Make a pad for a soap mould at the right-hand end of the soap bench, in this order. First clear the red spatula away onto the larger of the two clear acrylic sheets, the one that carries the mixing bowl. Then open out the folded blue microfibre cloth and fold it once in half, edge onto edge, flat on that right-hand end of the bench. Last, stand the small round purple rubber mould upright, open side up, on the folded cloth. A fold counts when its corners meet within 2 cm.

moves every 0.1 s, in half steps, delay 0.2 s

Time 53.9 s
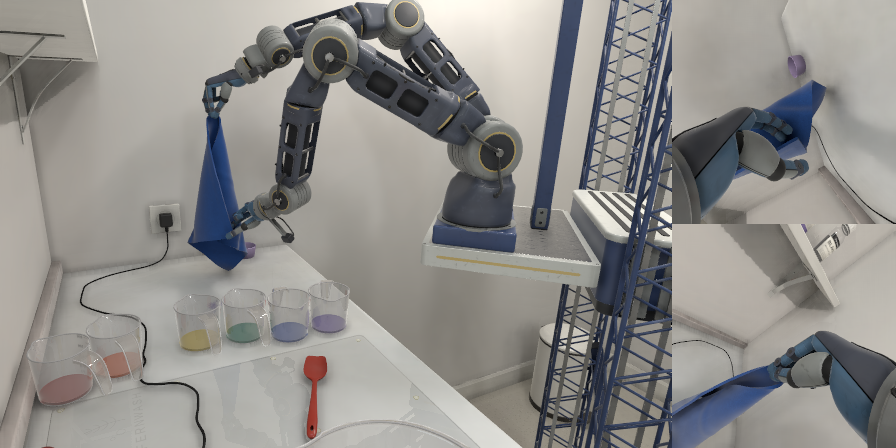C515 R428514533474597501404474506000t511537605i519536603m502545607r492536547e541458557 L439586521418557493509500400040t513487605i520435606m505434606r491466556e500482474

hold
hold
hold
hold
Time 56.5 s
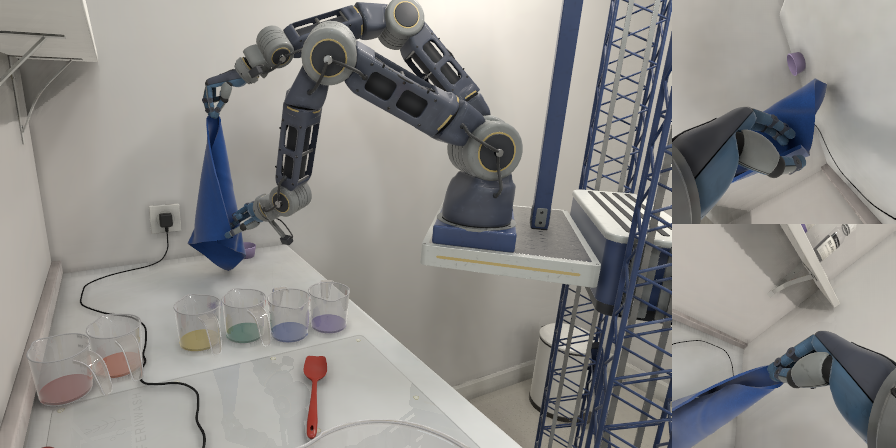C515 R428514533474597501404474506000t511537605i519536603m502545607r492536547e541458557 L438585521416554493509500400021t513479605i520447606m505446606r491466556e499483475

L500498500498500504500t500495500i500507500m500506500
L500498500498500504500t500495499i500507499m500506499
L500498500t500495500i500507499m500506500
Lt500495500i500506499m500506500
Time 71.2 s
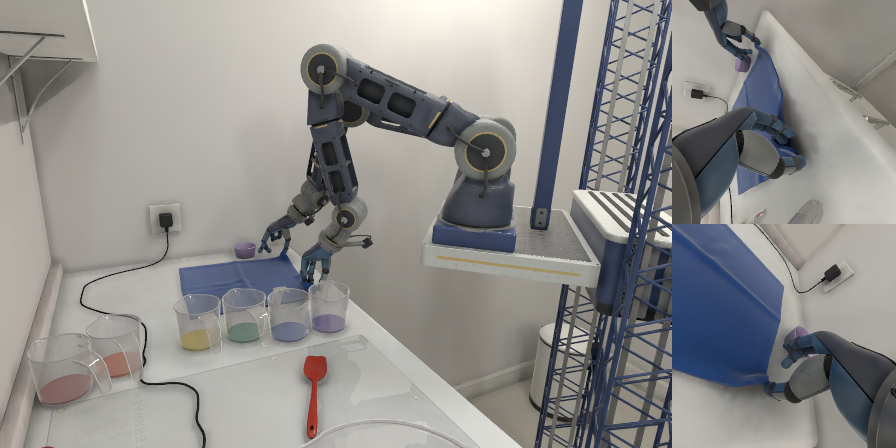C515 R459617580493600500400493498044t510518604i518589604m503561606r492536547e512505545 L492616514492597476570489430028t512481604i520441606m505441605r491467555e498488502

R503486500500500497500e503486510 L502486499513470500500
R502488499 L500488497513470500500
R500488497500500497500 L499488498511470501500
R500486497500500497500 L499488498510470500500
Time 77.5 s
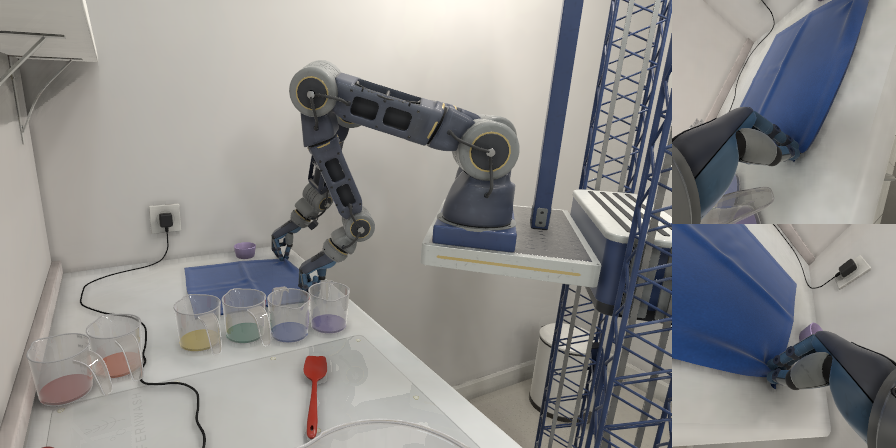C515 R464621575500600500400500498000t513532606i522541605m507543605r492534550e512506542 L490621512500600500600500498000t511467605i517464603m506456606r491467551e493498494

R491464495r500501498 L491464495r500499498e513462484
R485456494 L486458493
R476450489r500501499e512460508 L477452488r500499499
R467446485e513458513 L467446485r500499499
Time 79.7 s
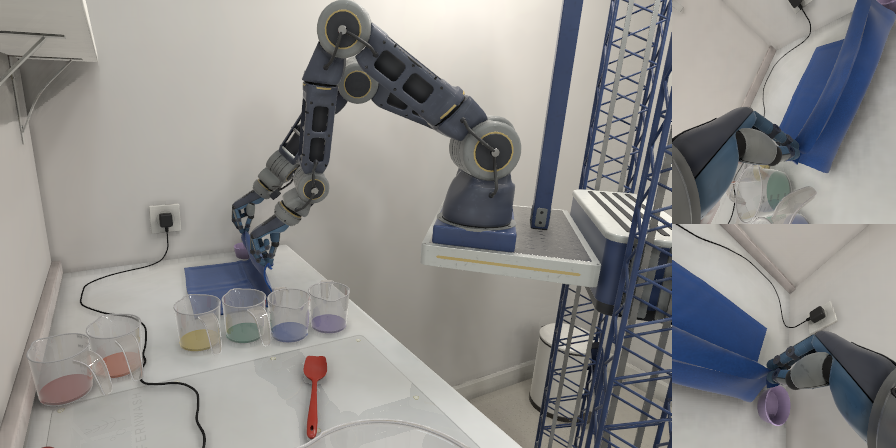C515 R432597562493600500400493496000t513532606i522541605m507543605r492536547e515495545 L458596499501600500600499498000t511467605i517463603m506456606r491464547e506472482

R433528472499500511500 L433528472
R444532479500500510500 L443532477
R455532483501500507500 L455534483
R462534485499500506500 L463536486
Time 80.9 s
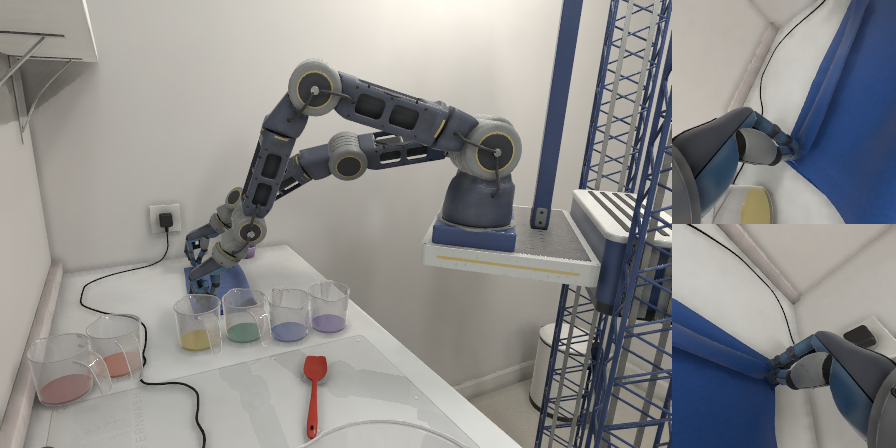C515 R404618551482598499402482496000t513532606i522541605m507543606r492536547e511541545 L430618489501600500600499498000t511467605i517463603m506456606r491464547e492499477

hold
hold
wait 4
Rt502523490i495492496m497491495r500500501 Lt504478491i500506498m498509495r500500501
Rt501508496i498501499m499502498r500499504 Lt502493496i502495501m499498498r500501504
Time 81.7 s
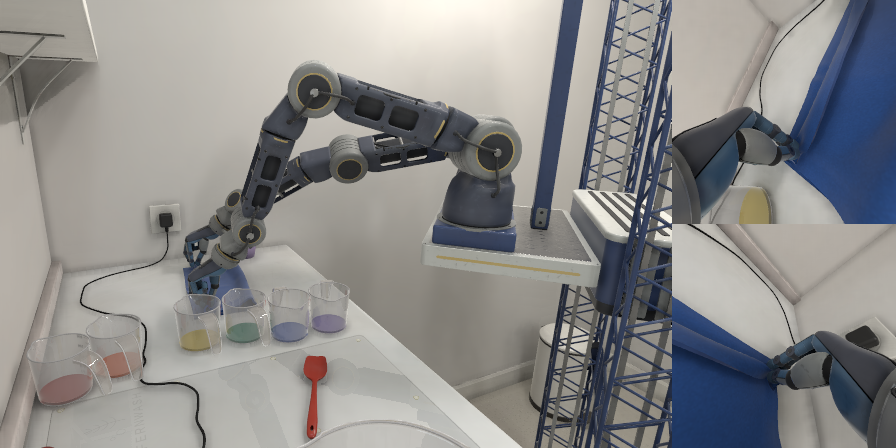C515 R404618551481598499402481496000t513532606i522541605m507543606r492536547e511542545 L430618489500600500600500498000t511467605i517463603m506456606r491464547e492499477

Rt500490499i499515501m499515500r500497506 Lt502511500i502482503m500487500r500502506
Rt501484499i499519500m500517500r500499506 Lt502518500i501475502m501483500r500500506
Rt501481499i498518499m500517500r500499505 Lt501518500i501480500m500484500r500501505
R506498501t500489500i498510499m500508500 Lt500510500i500485499m500492500
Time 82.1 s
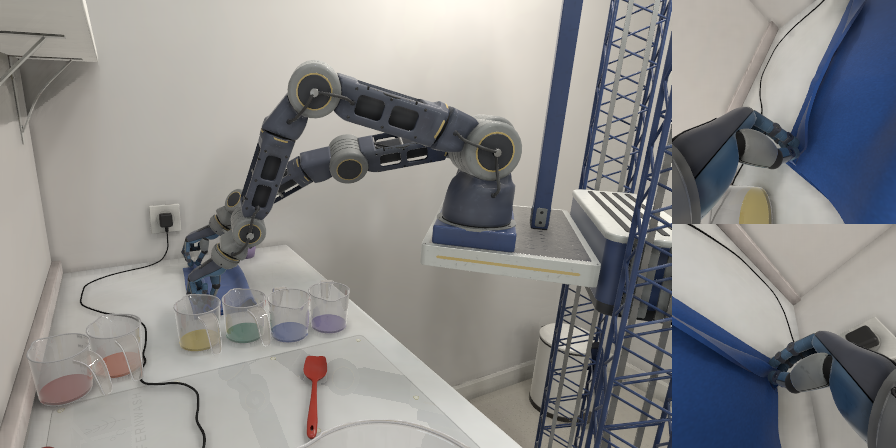C515 R404618551481598499402481496015t512526604i521553606m505555605r492534552e511542545 L430618489500600500600500498014t513474605i520450606m505445605r491465552e492499477

Rt500496500i499504500 Li500493500
R504496502 Li500498500m500501500
Rt500501500
R503496500 Lt500499500
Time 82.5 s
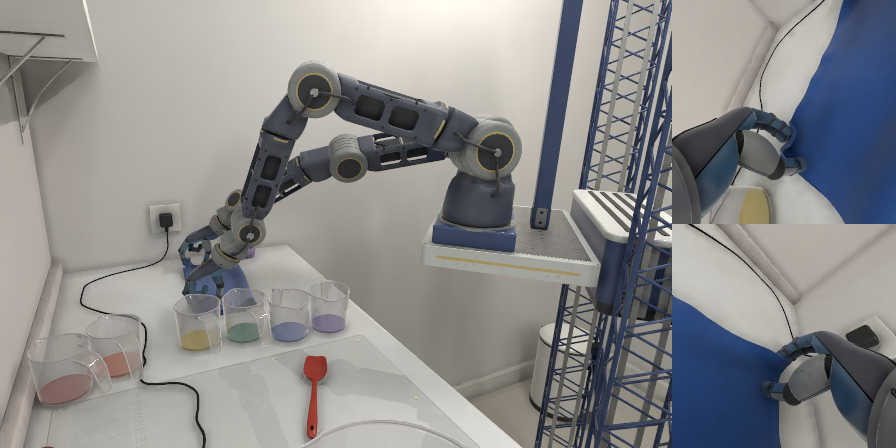C515 R404618551481598499402481496034t513516604i520563605m505563605r492534555e511541545 L430618489500600500600500498035t513484605i520437605m505437605r491466555e492499477

Li500501500
hold
hold
R497482500 L495482494500498500500
R492466499 L493466488500494500500
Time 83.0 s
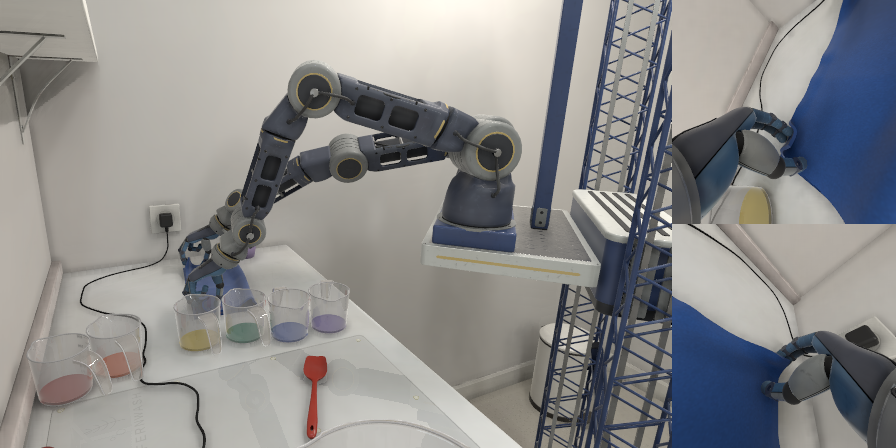C515 R404618551481598499402481496034t513516604i520563605m505563605r492534555e511541545 L430618489501600500600499498033t513483605i520438605m505438605r491466555e492499477

R497462500 L501462486501488502500
R504466502 L511468488500482500500
R507478502 L509480492
L504490499500496500500
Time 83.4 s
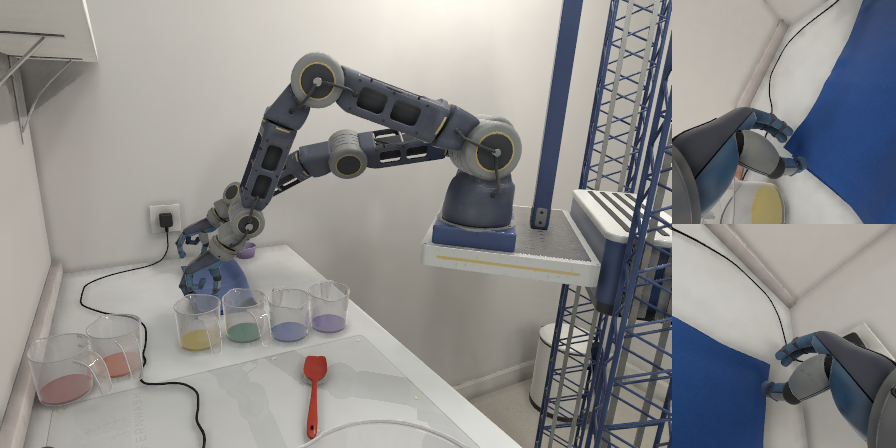C515 R403611552481598499402481496034t513516604i520563605m505563605r492534555e510536545 L430611486500600500600500507033t513483605i520438605m505438605r491466555e494493479

hold
L503498500
R504494502502500499500t500493500i500506500m500506500 L504498502
R514486511506498495500t500481500i500518500m500518500 L514498517500498500500
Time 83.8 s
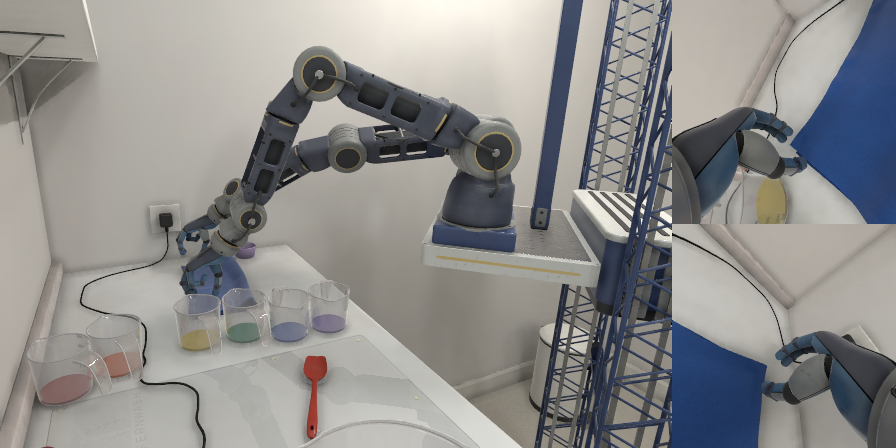C515 R403611552481598499402481496034t513516604i520563605m505563605r492534555e510535544 L430610486500600500600500508033t513483605i520438605m505438605r491466555e495492480

R528476521511496491500t500476500i500523500m500526500 L529498538500494500500e503492532
R540468530513496487500t500480499 L545498559498490501500
R543466534516496485500i500508498 L556500575498488501500
R546470537517496483500i500504499 L564500585500488500500
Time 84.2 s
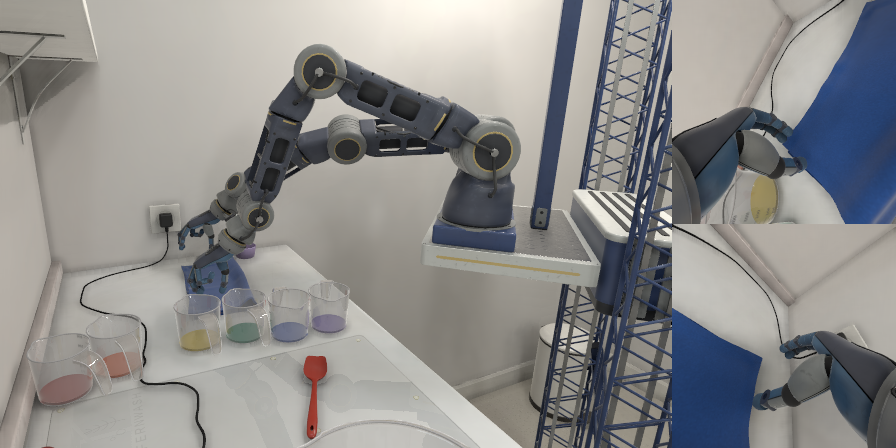C515 R409605557489599507401489492081t513492604i520586605m506588606r492534555e510525543 L437610496500600500599500514033t513483605i520438605m505438605r491466555e496490487

R547478539516496485500 L563502583500488500500
R543486540511498488500 L553512571500490500500
R539496538506498495500 L542524554500494500500
R539504538e503468526 L525528531
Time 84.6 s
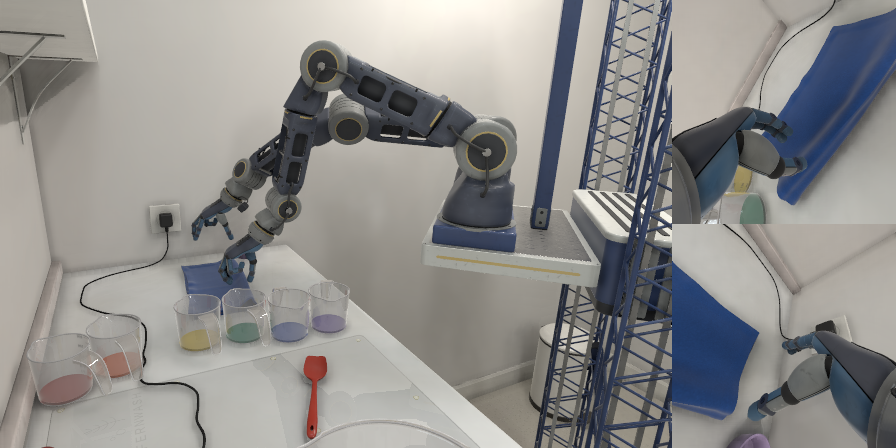C515 R417602565497599516401499489081t513490603i520588605m505590605r492534555e511514540 L448612511500600500598500521033t513483605i520438605m505438605r491466555e499488504

R539508538e504472533 L511526514
R536510535e504476543 L505522503
R536512538 L504514502
R538514536 L507506502
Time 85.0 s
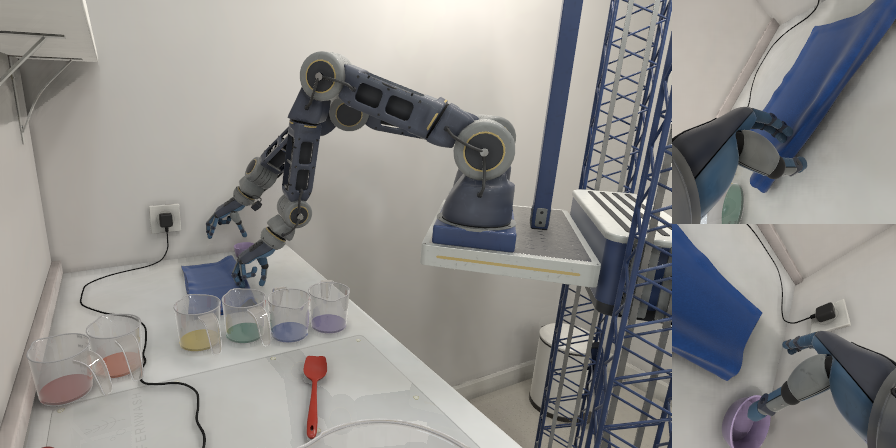C515 R426604574498598517401500489081t513490603i520589605m505590605r492534555e512507548 L452618515500600500598500522033t513483605i520438605m505438605r491466555e498493507

R536514535 L510502502
R533510530e505492535 L511500504
R527510524e500500503 L511496504
R516506513 L508490501
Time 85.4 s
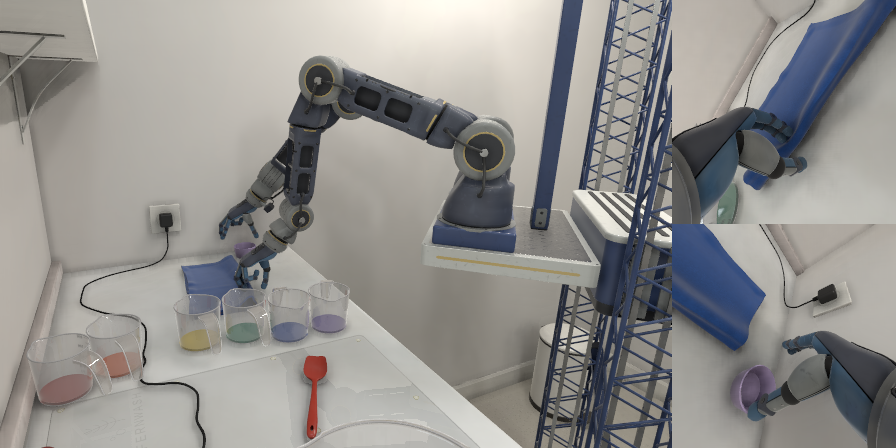C515 R433607581498599517401500489081t513490603i520589605m505590605r492534555e513503560 L453619516500600500597500522033t513483605i520438605m505438605r491466555e497494508

L506482501
R504498502 L504468499
L503454495
L503444482500504500500
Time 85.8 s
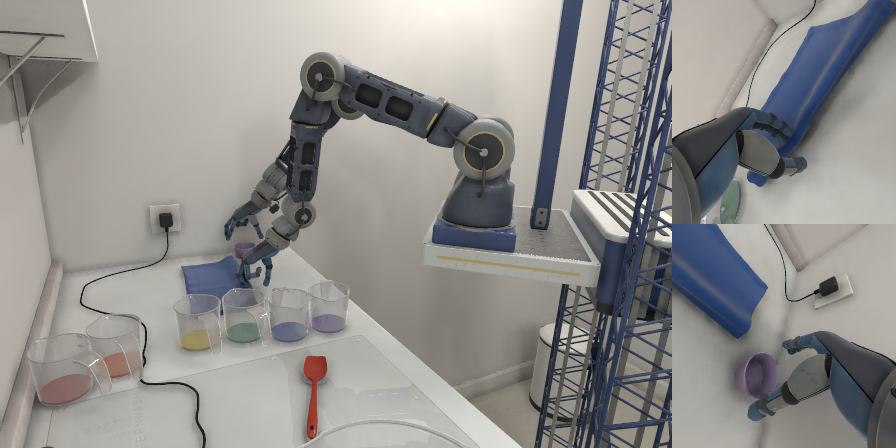C515 R434608583498599517401500489081t513490603i520589605m505590605r492534555e513503559 L454615516500600500598500522033t513483605i520438605m505438605r491466555e499490508

L505440468500510500500e518446459
L505428452500514500500e522438438
L505420439500518500500
L505418437500518500500
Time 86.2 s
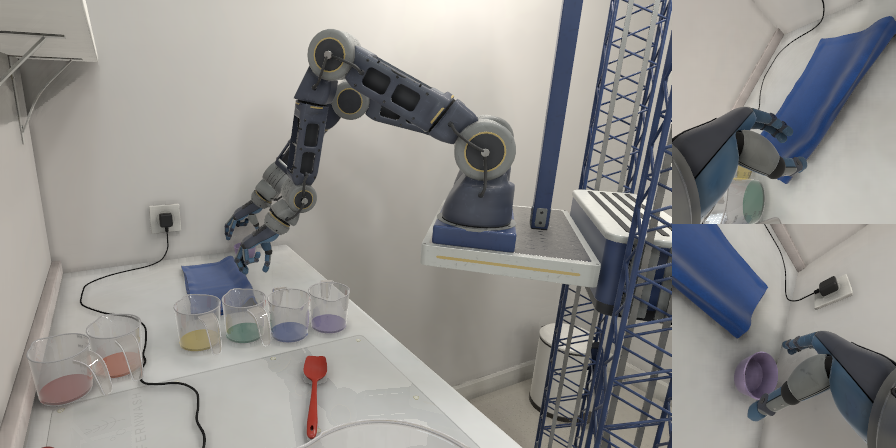C515 R434608583498599517401500489081t513490603i520589605m505590605r492534555e513503559 L454602509500600500599500516033t513483605i520438605m505438605r491466555e504478500

L506426441500516500500
L506442454500514500500
L504462471500510500500
L503480485
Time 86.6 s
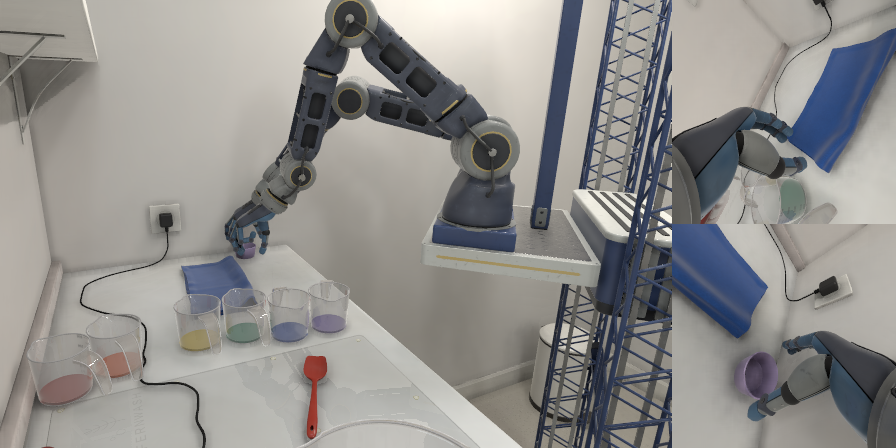C515 R434608583498599517401500489081t513490603i520589605m505590605r492534555e513503559 L455587497499600500600501503033t513483605i520438605m505438605r491466555e512465486

hold
hold
hold
hold
hold
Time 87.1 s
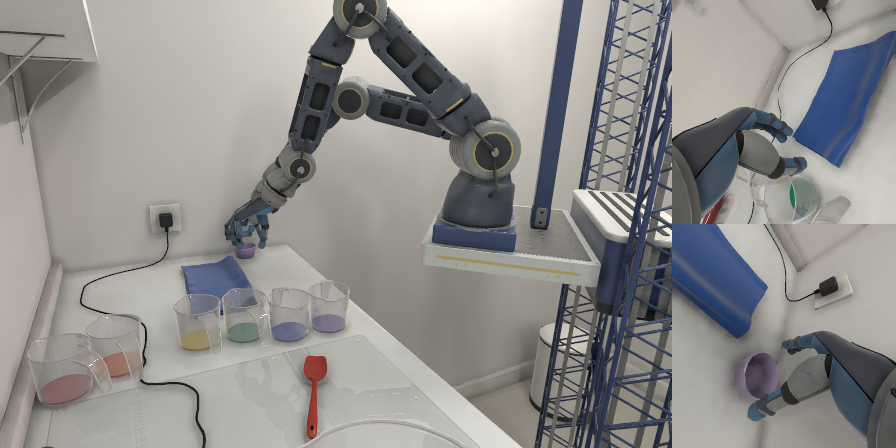C515 R434608583498599517401500489081t513490603i520589605m505590605r492534555e513503559 L455584495500600500600500501033t513483605i520438605m505438605r491466555e513463483

L501498502
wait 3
R500514503 L511494486
R498530507 L522488469
R499536506 L530480455
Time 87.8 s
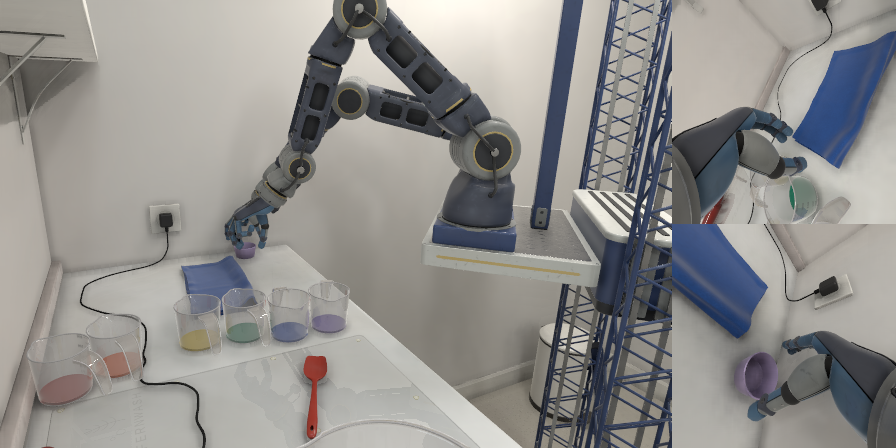C515 R434609583498599517401500489081t513490603i520589605m505590605r492534555e513505559 L456584494500600500600500501033t513483605i520438605m505438605r491466555e514463483

R501534504 L537476447
R501532502 L538476443
R503528500 L538478446
R502516499 L531482456
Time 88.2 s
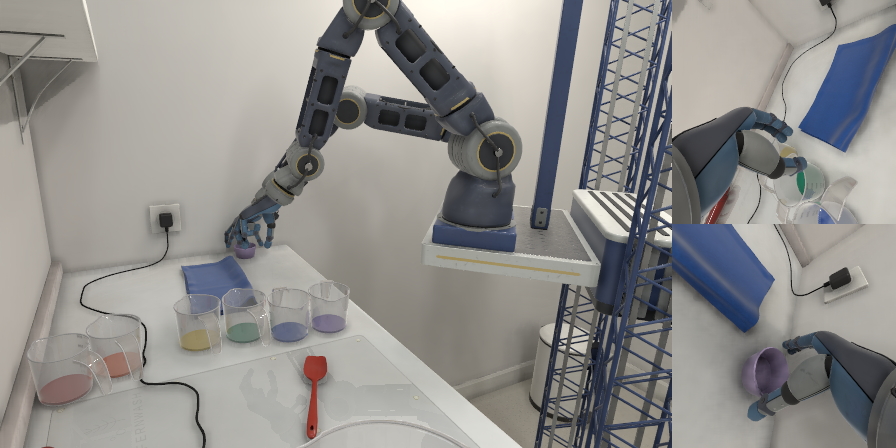C515 R433616584498599517401500489081t513490603i520589605m505590605r492534555e511512560 L462580485499600500600501501033t513483605i520438605m505438605r491466555e520458473

R502502499 L520486471
L510492484
hold
L503498500
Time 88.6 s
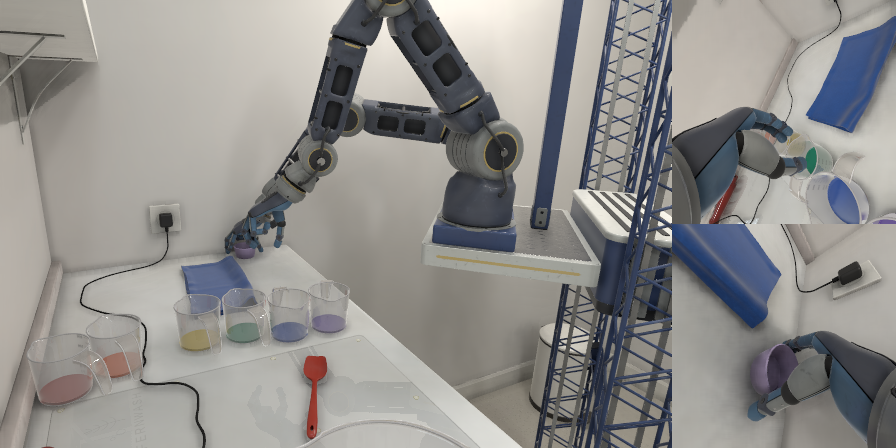C515 R433620584498599517401500489081t513490603i520589605m505590605r492534555e511514559 L467577476499600500600501501033t513483605i520438605m505438605r491466555e525455468

hold
Rt500509501i500495501m500494500
Rt500516501i500488501m500488500
Ri500489500m500488500
Rt500510500i500493499m500488500
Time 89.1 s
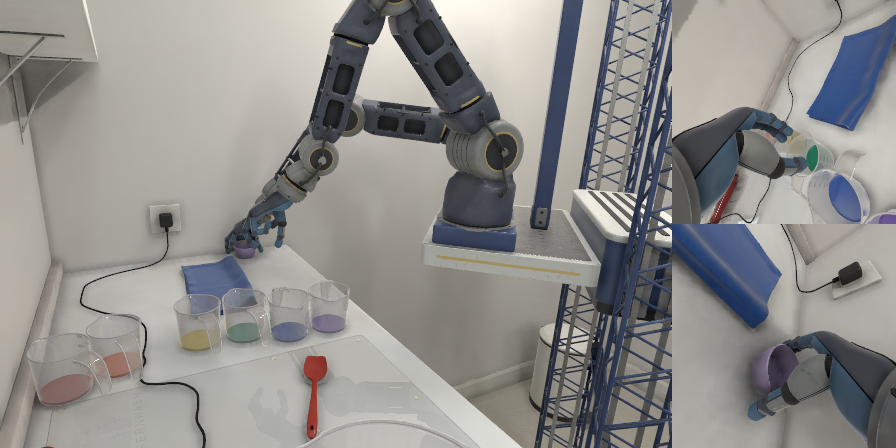C515 R433620584498599517401500489073t513498605i520582606m505584605r492534555e511514559 L467577476500600500600500501033t513483605i520438605m505438605r491466555e525455468

Rt500501500i500505499m499500500
Rt500503501i500503501m500501500
Rt500508500i500500501m500499500r500500497
Rt500514499i500492500m500492499
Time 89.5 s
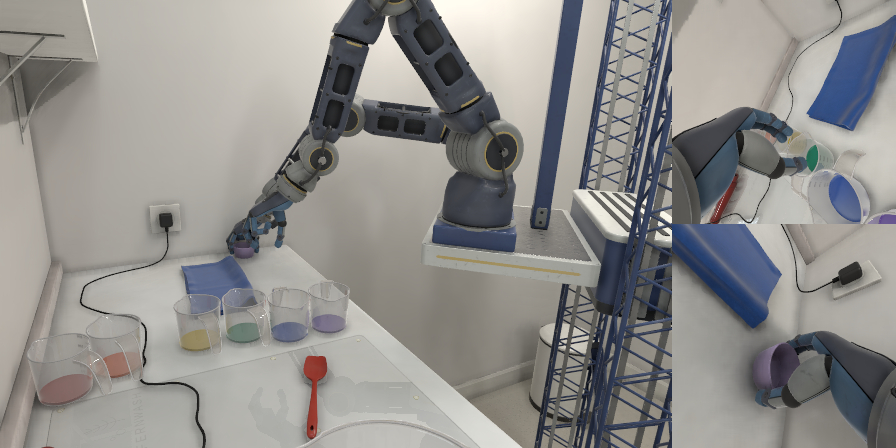C515 R433620584498599517401500489062t513505605i520581606m505578605r492534555e511514559 L467577476500600500600500501033t513483605i520438605m505438605r491466555e525455468

hold
Rt501510499r500500498
Ri500497501r500500498
Rr500500498
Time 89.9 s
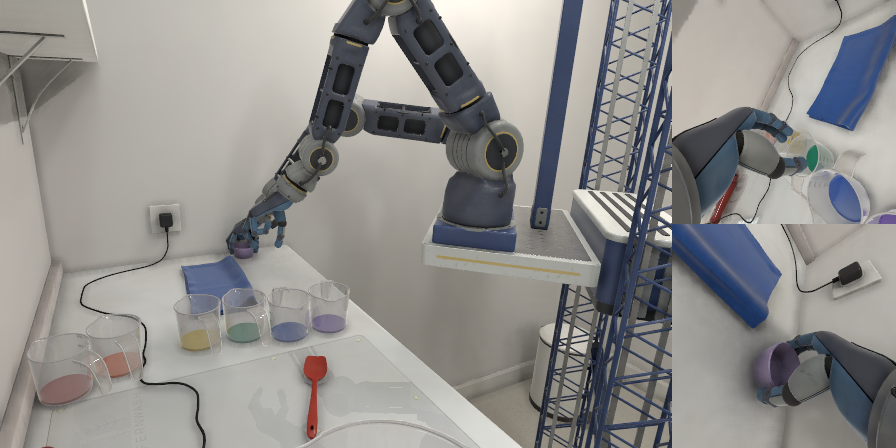C515 R433620584498599517401500489055t513509605i520576605m505576605r492534552e511514559 L467577476500600500600500501033t513483605i520438605m505438605r491466555e525455468

Rt500511499i500495500m500492500r500500498
R503494500
R503476500t500511499r500501498
R501456494
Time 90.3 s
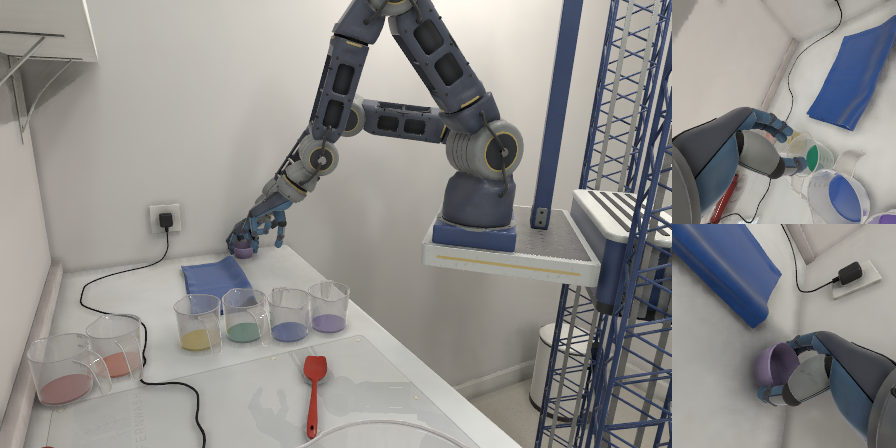C515 R433619584498599517401500489052t513510604i520575606m505574605r492534549e511514559 L467577476500600500600500501033t513483605i520438605m505438605r491466555e525455468

R498440476500496500500
R498438453500492500500
R492450427500490500500r500501499
R488468406500488500500t500508499i500498500m500495499
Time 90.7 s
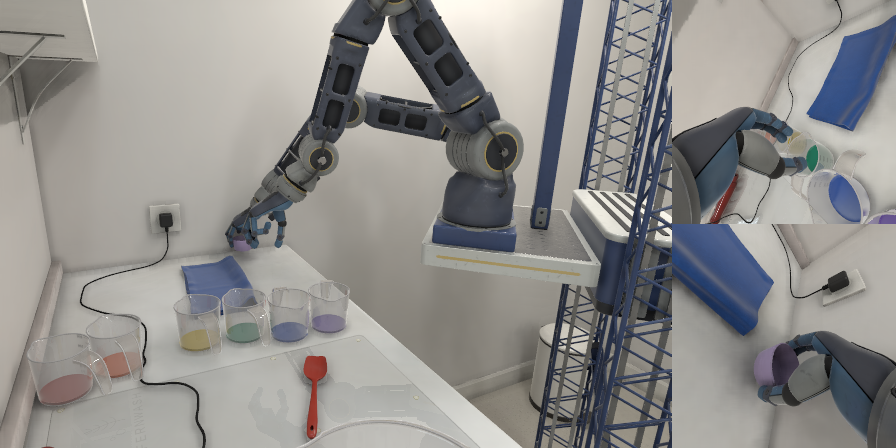C515 R432608579497598517401500486051t513511604i520574606m505573605r492535548e513504557 L467577476500600500600500501033t513483605i520438605m505438605r491466555e525455468

R488484396500488500500t500507499
R488494394500488500500t500505500i500499500m500496500
R488498394500488500500t499504500m500497500
R488500394500488500500t499503500i499500500r500500501
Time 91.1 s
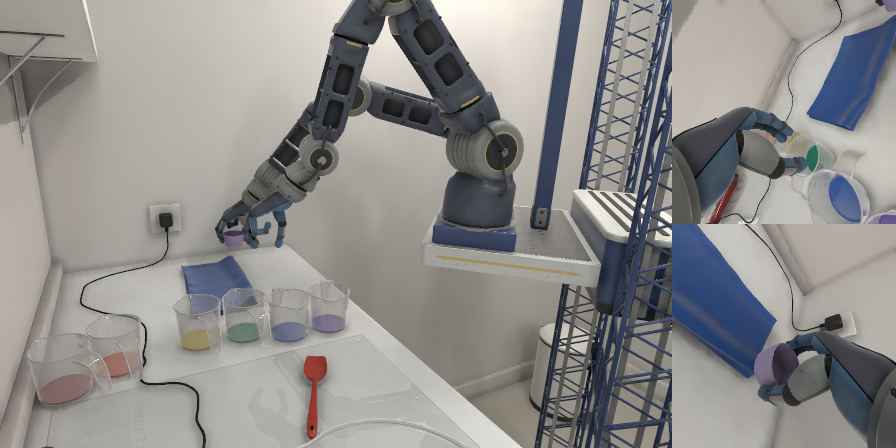C515 R429604557496598517403500477050t513511604i520574605m505573605r492536547e513501547 L467577476500600500600500501033t513483605i520438605m505438605r491466555e525455468

R485500393500488500500
R486506398500488500500t500505500
R489524414500490500500t500506499i500499500m500496499
R492542437500492500500t500507499i501498500
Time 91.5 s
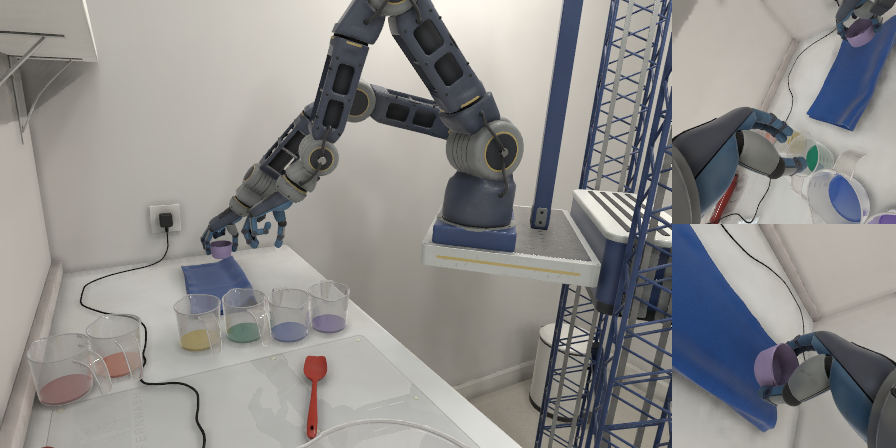C515 R425605536495598517405500469051t512510604i519575605m505573605r492536548e513506530 L467577476500600500600500501033t513483605i520438605m505438605r491466555e525455468

R497544461498494501500t500507499m500495499r500500499
R500536484t500508500i500496500m500493500
R500528497t500507500i500497500m500494500
R502522499t500506500i500498500m500495500
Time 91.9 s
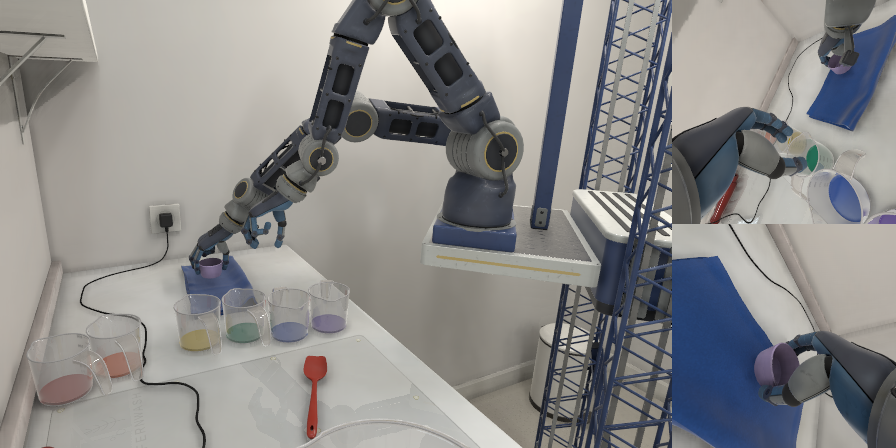C515 R424613524494599516407500464050t513511604i520574605m505573605r492536548e513516526 L467577476500600500600500501033t513483605i520438605m505438605r491466555e525455468

R503512500t500505500i500499500m500496500r500500501
Rt500504500m500497500r500499502 L503498500
Ri499500500
Rr500499502
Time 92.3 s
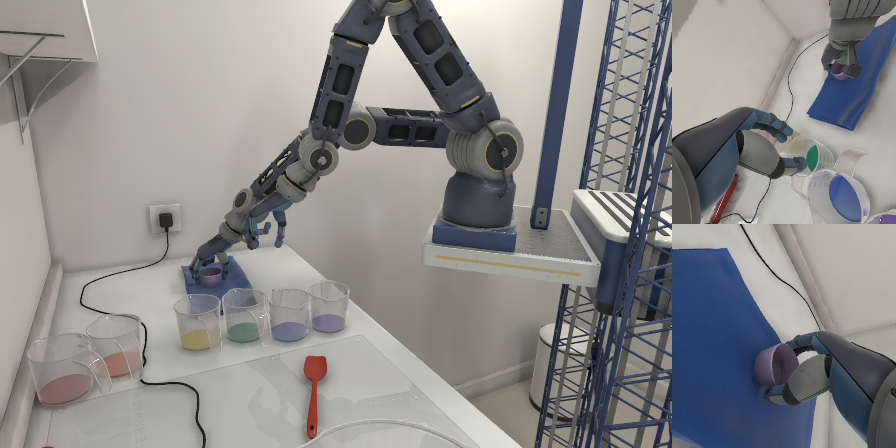C515 R423617524494599516407500464050t513510605i520574605m505573605r492535549e512519527 L467577476500600500600500501033t513483605i520438605m505438605r491466555e525455468

Rt500504500i500499500
Rt500501500i501500500m500499500r500501500
Rt500499500i501501500m500501500r500501499
Rt500497500i500503500m500503500
Rt500495500i500505500m500505500
Rt500481499i500513499m500515500r500499503
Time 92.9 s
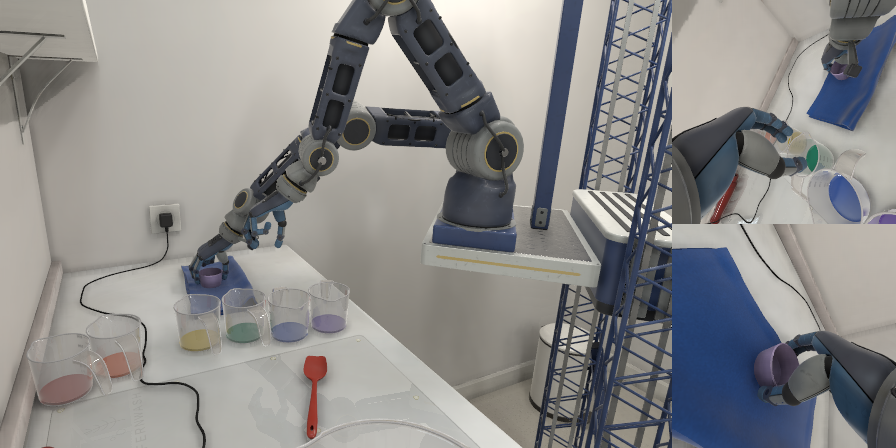C515 R423617524494599516407500464054t513509605i520575605m505574605r492536549e512519527 L467577476500600500600500501033t513483605i520438605m505438605r491466555e525455468

Rt500484499i500510500m500512500r500499504
Rr500499504
Ri500501500r500499504
hold
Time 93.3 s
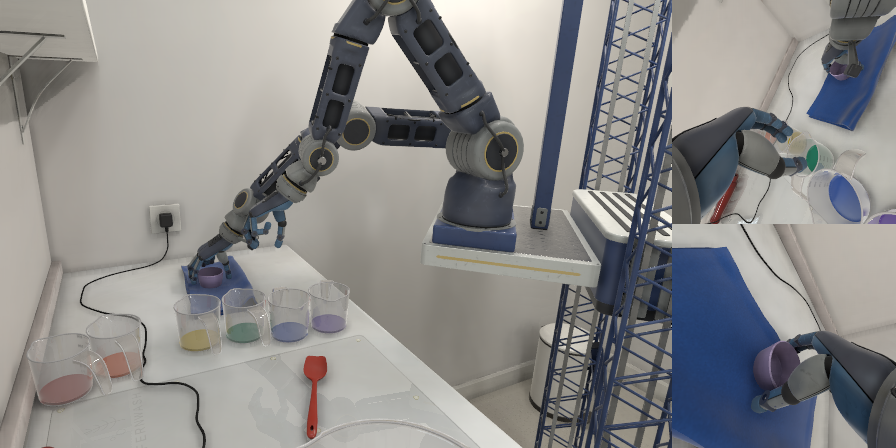C515 R423617524494599516407500464081t512493604i520587605m505587606r492535552e512519527 L467577476500600500600500501033t513483605i520438605m505438605r491466555e525455468

hold
hold
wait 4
R503494500
R503478500
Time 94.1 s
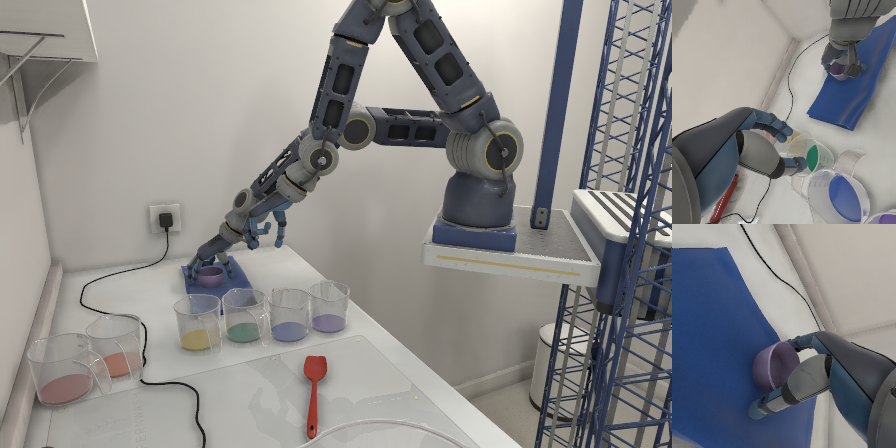C515 R423617524494599516407500464081t512491604i520588605m505588605r492534555e512519527 L467577476500600500600500501033t513483605i520438605m505438605r491466555e525455468

R503458500e507472484
R504436502
R508424506
R521420522500502500500
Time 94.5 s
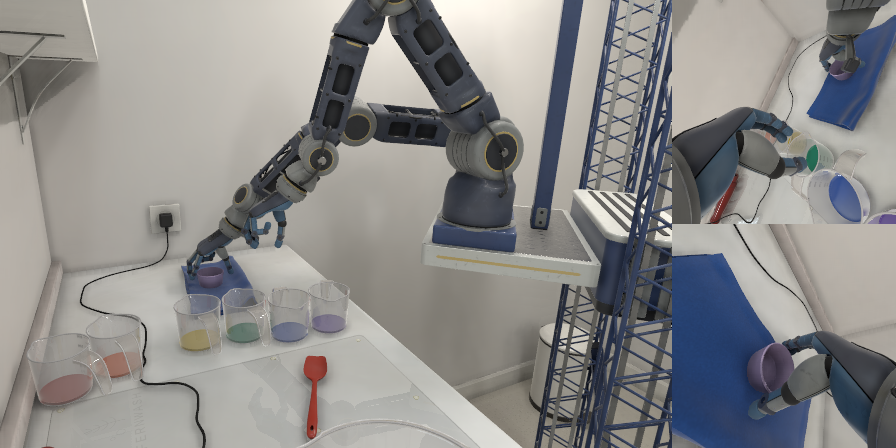C515 R424611524494599516407500464081t512491604i520588605m505588605r492534555e514512525 L467577476500600500600500501033t513483605i520438605m505438605r491466555e525455468

R532424536499504498500
R543432550496508498500
R552442561493510498500e522418552
R556446565493510498500e527422558
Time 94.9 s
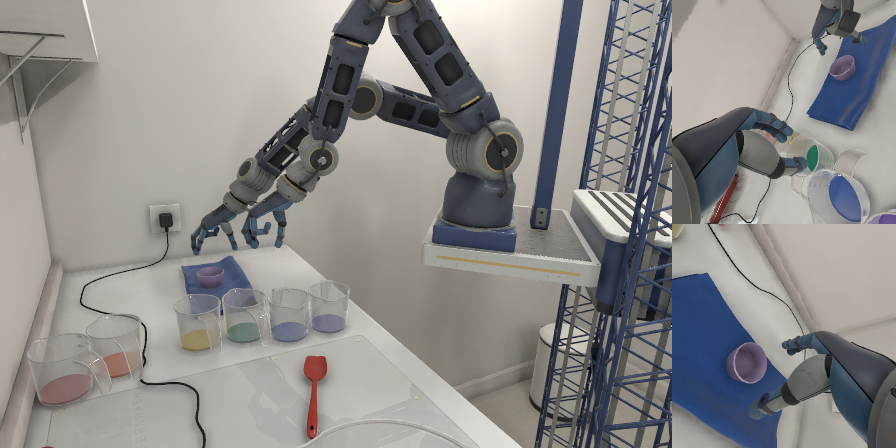C515 R428595530494599515406500466081t512491604i520588605m505588605r492534555e517494530 L467577476500600500600500501033t513483605i520438605m505438605r491466555e525455468

R556448562495508497500
R554450559495508497500
R550456552496508498500
R537466539496506498500
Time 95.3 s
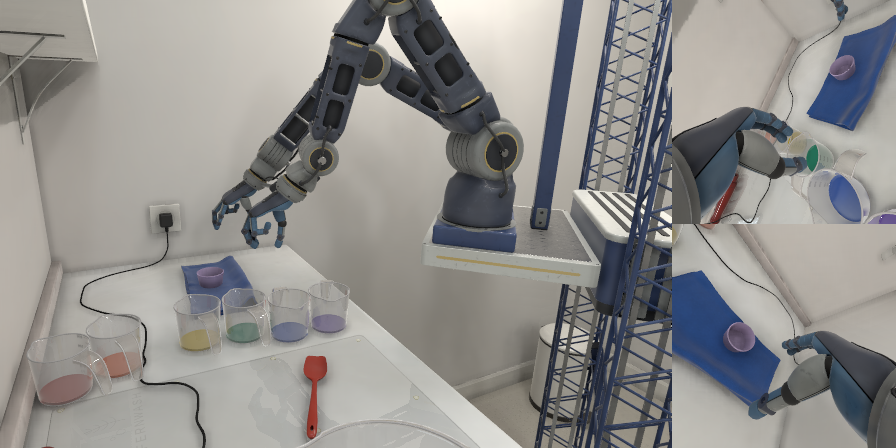C515 R440583543497599511404500473081t512491604i520588605m505588605r492534555e524478542 L467577476500600500600500501033t513483605i520438605m505438605r491466555e525455468

R524478527
R513490513
hold
hold
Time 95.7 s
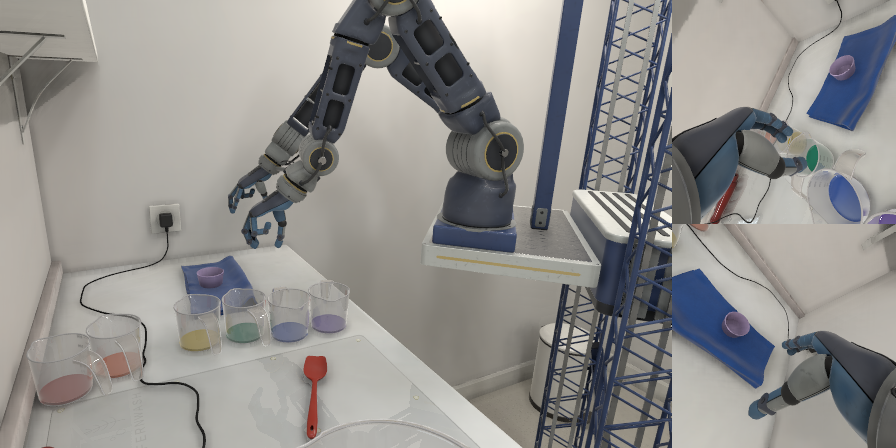C515 R446577551498600508403500477081t512491604i520588605m505588605r492534555e528472545 L467577476500600500600500501033t513483605i520438605m505438605r491466555e525455468

R503498500
hold
hold
hold
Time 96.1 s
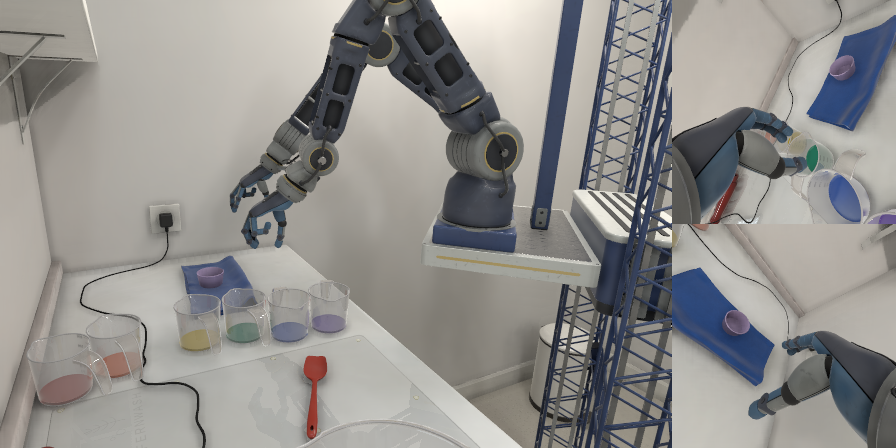C515 R446577551498600508403500476081t512491604i520588605m505588605r492534555e528472545 L467577476500600500600500501033t513483605i520438605m505438605r491466555e525455468

hold
hold
hold
hold
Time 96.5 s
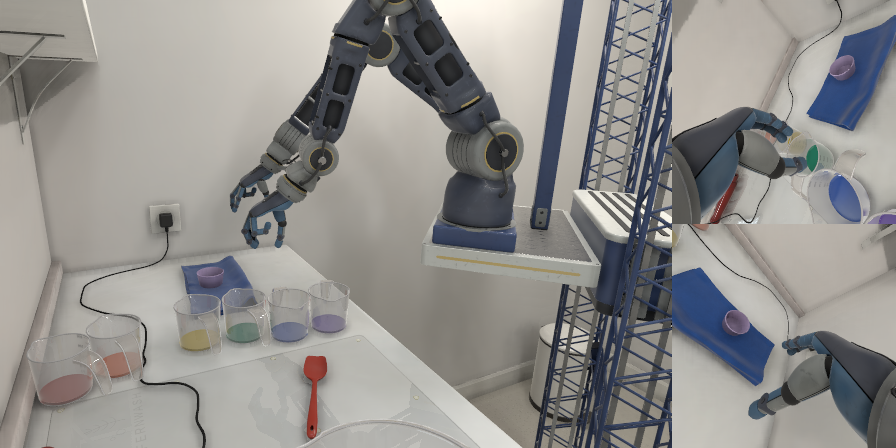C515 R446577551498600508403500476081t512491604i520588605m505588605r492534555e528472545 L467577476500600500600500501033t513483605i520438605m505438605r491466555e525455468

done
